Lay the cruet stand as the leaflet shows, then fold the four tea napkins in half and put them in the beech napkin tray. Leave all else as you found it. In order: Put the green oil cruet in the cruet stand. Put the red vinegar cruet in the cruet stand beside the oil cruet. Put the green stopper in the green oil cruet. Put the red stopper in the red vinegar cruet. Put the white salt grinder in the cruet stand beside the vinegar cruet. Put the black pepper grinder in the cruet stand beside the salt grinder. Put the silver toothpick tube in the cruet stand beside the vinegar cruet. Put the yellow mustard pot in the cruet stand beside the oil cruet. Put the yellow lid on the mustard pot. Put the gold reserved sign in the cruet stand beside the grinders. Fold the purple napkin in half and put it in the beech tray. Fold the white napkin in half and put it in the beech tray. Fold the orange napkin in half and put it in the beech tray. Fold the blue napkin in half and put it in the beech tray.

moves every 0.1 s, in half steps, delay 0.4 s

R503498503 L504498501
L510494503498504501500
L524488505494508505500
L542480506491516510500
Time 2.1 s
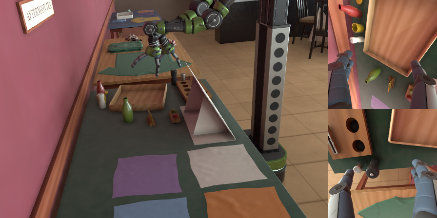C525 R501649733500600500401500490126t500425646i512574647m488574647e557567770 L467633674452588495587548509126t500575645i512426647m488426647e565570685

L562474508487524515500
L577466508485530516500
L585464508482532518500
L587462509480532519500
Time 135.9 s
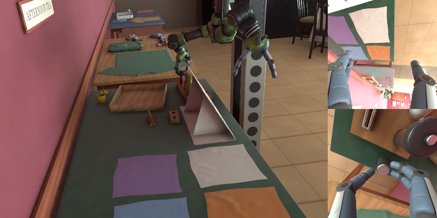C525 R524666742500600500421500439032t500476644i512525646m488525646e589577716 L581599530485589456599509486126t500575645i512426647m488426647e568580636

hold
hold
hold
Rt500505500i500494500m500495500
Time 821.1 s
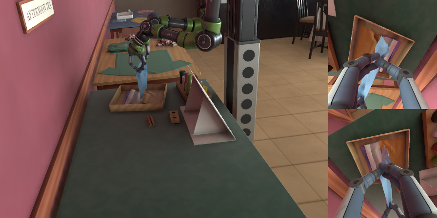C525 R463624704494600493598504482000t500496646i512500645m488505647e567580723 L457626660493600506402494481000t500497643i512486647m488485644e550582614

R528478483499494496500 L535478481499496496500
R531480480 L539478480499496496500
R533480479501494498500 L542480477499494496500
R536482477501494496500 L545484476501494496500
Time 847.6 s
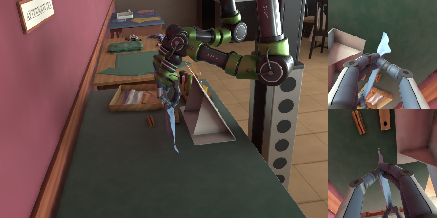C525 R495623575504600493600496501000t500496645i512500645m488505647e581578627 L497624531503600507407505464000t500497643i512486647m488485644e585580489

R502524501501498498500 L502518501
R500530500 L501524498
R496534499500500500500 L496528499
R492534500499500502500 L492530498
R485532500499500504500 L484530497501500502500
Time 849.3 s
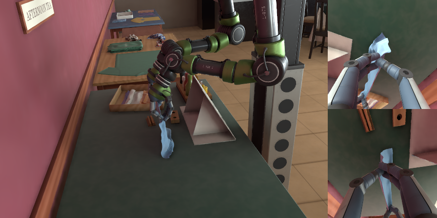C525 R485640574498600492600502501000t500496645i512500645m488505647e578580623 L487640530496600507407498464000t500497643i512486647m488485644e582581492

R471524498500500506500 L472524496500500506500
R471524498498500506500 L474526496498500506500
R471524498498500506500 L471524498498500506500
R473526498498500506500 L471524498498500506500
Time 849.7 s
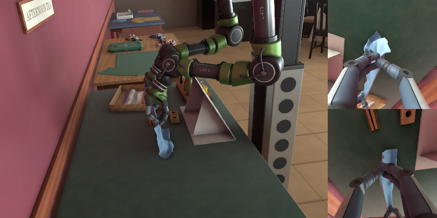C525 R480644574495600493600505501000t500496645i512500645m488505647e575580621 L482644529493600507407496463000t500497643i512486647m488485644e579582494

R472526496500500506500 L471524498500500506500
R474526496500502506500 L474524496500500506500
R473524498500502506500 L474524496500500506500
R473524498498500506500 L474524496500500506500
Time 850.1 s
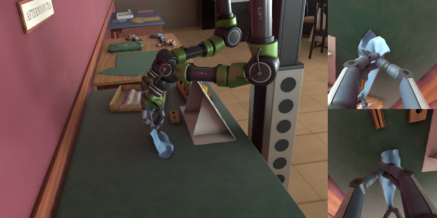C525 R475648573492599492600508501000t500496645i512500645m488505647e572581619 L477648529490599506407493463000t500497643i512486647m488485644e576582496

R471524498498500508500 L472524496500500508500
R473524498 L472524496
R473524498500500506500 L471524498498500506500
R472524496500500506500 L473524498498500506500
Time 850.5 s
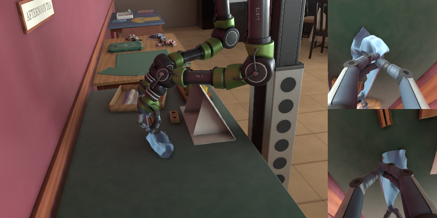C525 R471652573489599492599511500000t500496645i512500645m488505647e570582617 L473651528487599506408490463000t500497643i512486647m488485644e574583497

R472524496500500506500 L473524498500498506500
R471524498500500506500 L473524498500498506500
R473524498500502506500 L472524496500498506500
R473526498500500506500 L472524496498500506500
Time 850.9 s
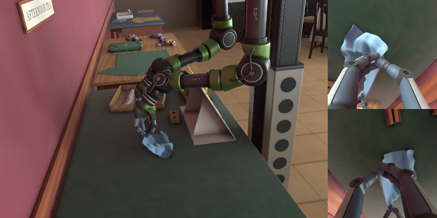C525 R466656573486599491599514500000t500496645i512500645m488505647e567582615 L468656528484599505408487463000t500497643i512486647m488485644e571583499

R472524496498502506500 L472524496498500506500
R471524498498500506500 L474524496500500506500
R471524498498500506500 L471524498500500506500
R471524498500500506500 L471524498500500506500
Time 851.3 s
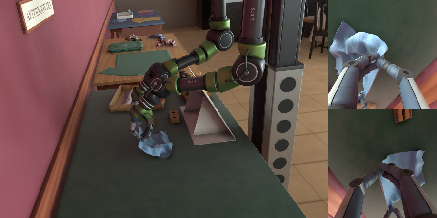C525 R461661572482598492598518500000t500496645i512500645m488505647e562583613 L462660527481598505409484462000t500497643i512486647m488485644e566583501

R471524498500500506500 L471524498498500506500
R471522498500500506500 L472522496498500506500
R471522498498500506500 L472522496500500506500
R470522497498500506500 L470522495500500506500
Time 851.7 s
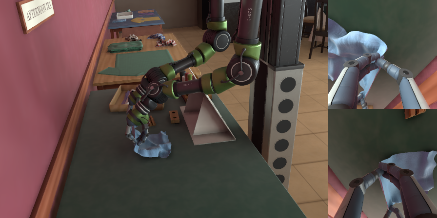C525 R456665572479597491598521500000t500496645i512500645m488505647e557583611 L458664527478597505409481462000t500497643i512486647m488485644e562583502

R470522497 L470522497
R470522497501502504500 L468520497499500504500
R468518497501502504500 L468518497499500504500
R468516497501500504500 L468514497
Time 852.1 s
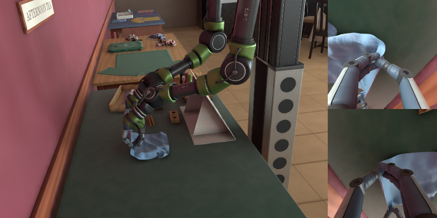C525 R450669571476597491597524500000t500496645i512500645m488505647e553583608 L453668526475597505410478462000t500497643i512486647m488485644e557582504

R466510496 L468512497
R471508498499500502500 L470506497
R476504497 L476504497
hold
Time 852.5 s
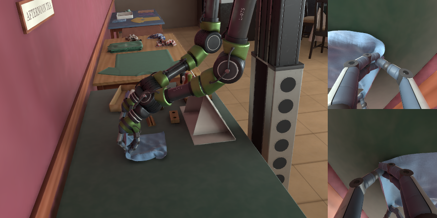C525 R446672571475596491597525499000t500496645i512500645m488505647e548582607 L448671526473596504410477462000t500497643i512486647m488485644e552582505

hold
hold
hold
hold
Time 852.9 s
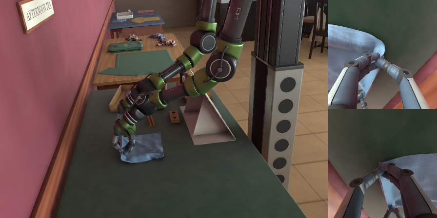C525 R441673570474596491596526499000t500496645i512500645m488505647e543582604 L443672525473596504410476462000t500497643i512486647m488485644e546580507

hold
hold
hold
L501498502
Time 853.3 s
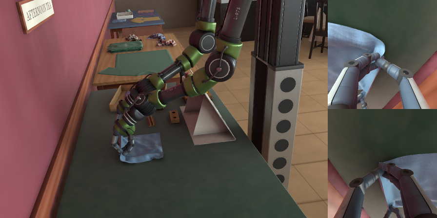C525 R440673570474596491596526499000t500496645i512500645m488505647e542582604 L442673525473596504410476462000t500497643i512486647m488485644e545580507

hold
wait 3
R500500500 L501500498499498502500
R502502501 L501504498
R502506501 L502506499
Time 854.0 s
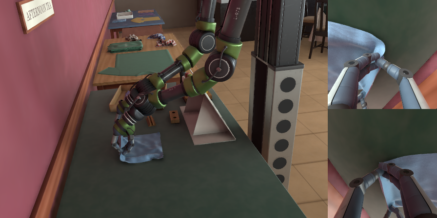C525 R440673570474596491596526499000t500496645i512500645m488505647e542581604 L442673526473596504410476462000t500497643i512486647m488485644e545580507

R504508501 L504508499501500502500
R504510501 L504510499
R504510501 L505510497
R504510499 L504510499501500498500
R504510499501500498500 L506510500
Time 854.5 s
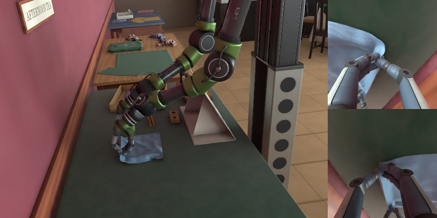C525 R440674570474596491596526499000t500496645i512500645m488505647e541581604 L442673526472596504411475462000t500497643i512486647m488485644e545580507

R506508500 L506510500
L506508500501500498500
hold
R504502501
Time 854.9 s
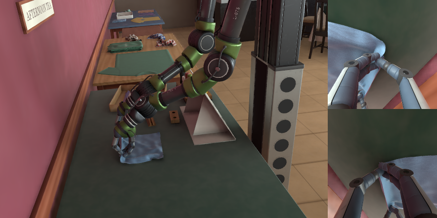C525 R441676570474596491596526499000t500496645i512500645m488505647e540581603 L443675525472596504411476462000t500497643i512486647m488485644e544580508

hold
R502500501
hold
hold
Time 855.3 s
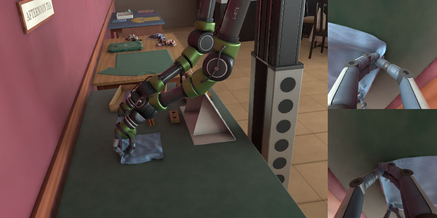C525 R441677570474596491597526499000t500496645i512500645m488505647e540581603 L443676525473596505411476462000t500497643i512486647m488485644e543580508

Rt500516491i500492495m500486493 Lt500490494i500514494m500505498
Rt500502496i500504499m500499497 Lt500505499i500505497m500500501
Rt500486500i500515501m500512499 Lt500520503i500494500m500494502
Rt500482501i500516502m500515500 Lt500526503i500490500m500492502
Rt500479502i500518502m500518501 Lt500524503i500489501
Rt500489501m500510501 Lt500512501m500496501
Rt500496500 Lt500504500i500498500
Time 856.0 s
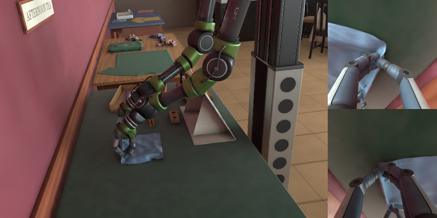C525 R441677570475596491597526499000t500495644i512503645m488506646e540581603 L443676525473596505411476462000t500499642i512487646m488485645e543580508

hold
hold
R498498499 L500498500
L498498499
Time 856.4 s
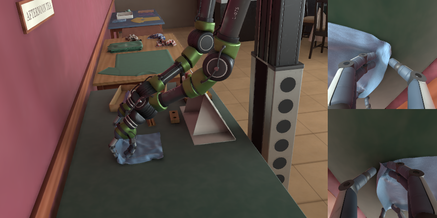C525 R441677570475596491597525499029t500475646i512521646m488523647e540581603 L443676525473596505411477462030t500524646i512477646m488477646e543580508

R496498499 L496498499
R496496501 L494496498
R494494500 L494494500
R496490501 L496488501
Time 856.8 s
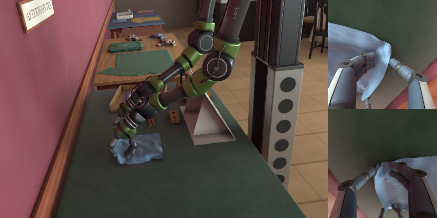C525 R441677570475596491597525499030t500476646i512523647m488523647e540581603 L443676525473596505411477462030t500524645i512477646m488477647e543580508

R496484499 L498484501
R500476500t500492500i500509500m500508500 L500476500t500509500i500491500m500491500
R502470501t500485500i500515500m500515500 L502470499t500515500i500485500m500485500
R504466501501500496500i500514500 L502466499499504498500
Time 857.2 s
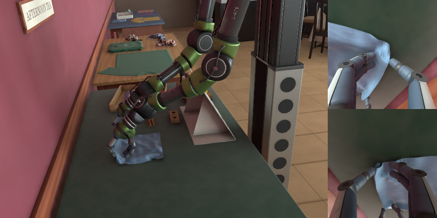C525 R440677570475596491597525499030t500476646i512523647m488523647e539581603 L442676525473596505411477462030t500524645i512477646m488477647e542579508

R504468501505498491500 L504470499497510491500
R506472500506494485500 L508474500494516484500
R511480499508492481500 L513480500493520481500
R517484499508492479500 L521484498494522479500
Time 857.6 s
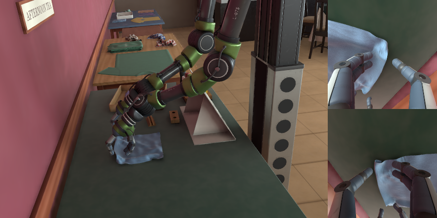C525 R440673570475596491597525499049t500466646i512532647m488532647e540581604 L442673525473596505411476462050t500534646i512468647m488468647e544580507

R523488500508492479500 L528490496496522480500
R529494500508492481500 L535494496496520480500
R535498502508492481500 L542500493495520482500
R537502501505494483500 L543504494495518482500
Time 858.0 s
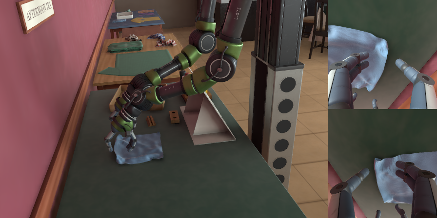C525 R441669570484598494599517503060t500461646i512538647m488538647e541581604 L444669525482598503406484471059t500539645i512462646m488462647e546580506

R537504503505494485500 L543508494496516484500
R533506501504496487500 L538508497496514486500
R527506502505496489500 L534508498497512489500
R521506500 L526506497
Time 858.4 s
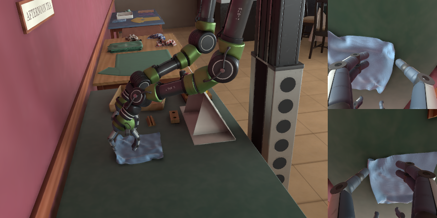C525 R446669571494600498600506507060t500461646i512538647m488538647e541581604 L450668524493600502402494482059t500539645i512462646m488462647e548581505

hold
hold
hold
hold
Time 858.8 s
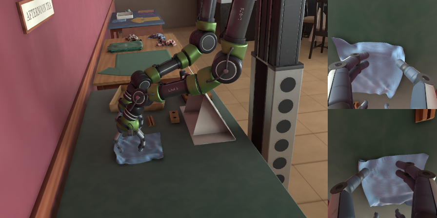C525 R450670571500600500600500509060t500461646i512538647m488538647e542582604 L455670524500600501401500489059t500539645i512462646m488462647e550581505

R502504501 L502504501
R502510499 L502508499
R503516497 L505516497
R506522495 L506522495
R506526495 L506528495
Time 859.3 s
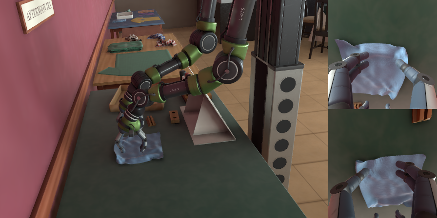C525 R451670571501600500600499510060t500461646i512538647m488538647e542582604 L456670523501600501401501490059t500539645i512462646m488462647e551581505

R504528493 L506530495
R504528495 L506528495
R504526495 L507526496
R505522497 L505522497
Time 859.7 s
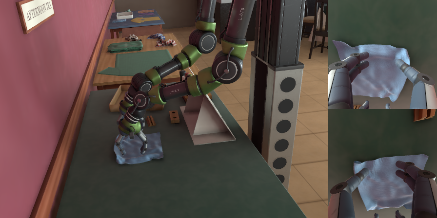C525 R452673570501600500600499510060t500461646i512538647m488538647e541581603 L457673523501600501401501490059t500539645i512462646m488462647e550581505

R504518499 L502518499
R502514501 L502514501
R502512501 L502510501
L502508501
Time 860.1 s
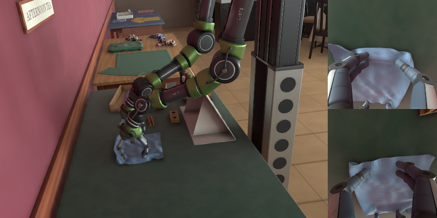C525 R452678570501600500600499510060t500461646i512538647m488538647e539581602 L457678522501600501401501490059t500539645i512462646m488462647e549581505

R502506501 L502506501
hold
hold
R502504501
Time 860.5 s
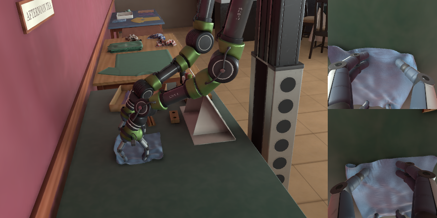C525 R452680569501600500600499510060t500461646i512538647m488538647e538581602 L457680522501600501401501490059t500539645i512462646m488462647e547581505

Li500500501
Rt500505500i500495500m500495500 Lt500495500i500505500m500505500
hold
Rt500505500 Lt500495500
Rt500505500i500495500m500495500 Lt500495500m500505500
R502504501t500505500i500495500m500495500 Lt500495500i500505500
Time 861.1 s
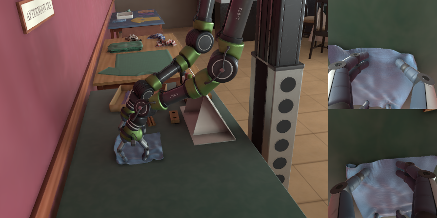C525 R452680569500600500600500510059t500462645i512538647m488538647e537580602 L457680522501600500401501490059t500539645i512462646m488462646e546580505

Rt500505500i500495500m500495500 Lt500495500i500500501m500505500
Rt500505500i500495500m500495500 Lt500495500m500505500
Rt500505500i500495500m500495500 Lt500495500m500505500
Rt500505500i500495500m500495500 Lt500495500m500505500
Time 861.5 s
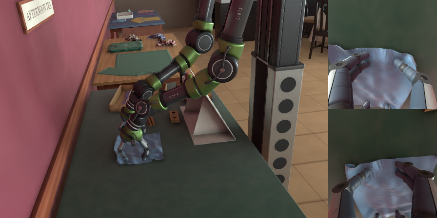C525 R452680569501600500599499510052t500466646i512535647m488536647e537580601 L457680522501600501401501490054t500535646i512464646m488464647e546580506

Rt500505500i500495500m500495500 Lt500495500m500505500
Rt500506500i500495500m500495500 Lt500495500m500505500
Rt500506500i500494500m500494500 Lt500495500m500505500
Rt500506500m500494500 Lt500495500m500505500
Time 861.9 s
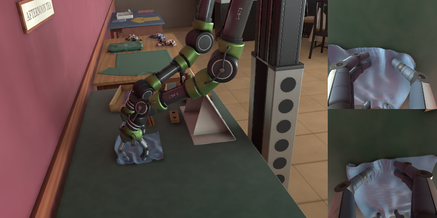C525 R452680569501600500600499510046t500470646i512533647m488533647e537580601 L457680522501600500401501490047t500530646i512463647m488469647e546580506

Rt500506500i500494500m500494500 Lt500494500m500506500
Rt500506499i500499499m500494499 Lt500494500
Rt500507499m500494499 Lt500494500m500501500
Rt500507499m500494499 Lt500494500
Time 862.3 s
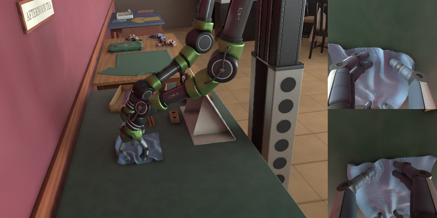C525 R452680569501600500600499510039t500474646i512532647m488529647e537580601 L457680522501600500401501490040t500525646i512463647m488472647e546580506

Ri500501500m500495500 Lt500494500
Rt500505500m500495500 Lt500494500
Rt500505500m500496500 Lt500494499
Rt500506500m500495500 Lt500494499
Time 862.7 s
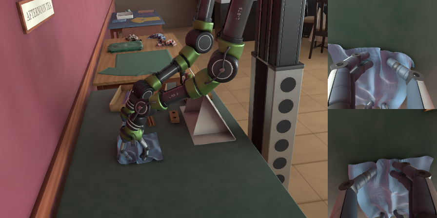C525 R452680569500600500600500510031t500478646i512530646m488524646e537580601 L457680522501600501401501490034t500519646i512464647m488472647e546580506

Rt500506499m500495500 Lt500494500i500501500
Rt500506499m500495500 Lt500495500
Rt500506499m500495500 Lt500495500
Rt500505500m500495500 Lt500495500
